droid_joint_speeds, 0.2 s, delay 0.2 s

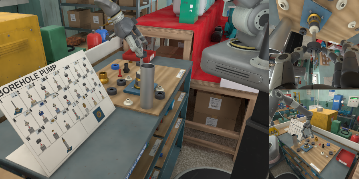R joints -51 44 -34 94 -20 93 32, 486 150 221, -37 -41 -84, 71 -70 3, 46, tips 0 -36 176, 30 95 177, 0 33 178, -30 101 174. Torso joints 879. Base. Camera -238 860 546, 65 -60 -47, -68 -73 0

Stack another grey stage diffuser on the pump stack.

[0.07, 0.23, 0.09, -0.02, 0.19, -0.26, 0.10, 0.80, 0.000, 0.000, 0.000, 0.000, 0.000, 0.000, 0.000, 0.000, 0.000, 0.000, 0.000, 0.000, 0.000, 0.000, 0.000, 0.00]
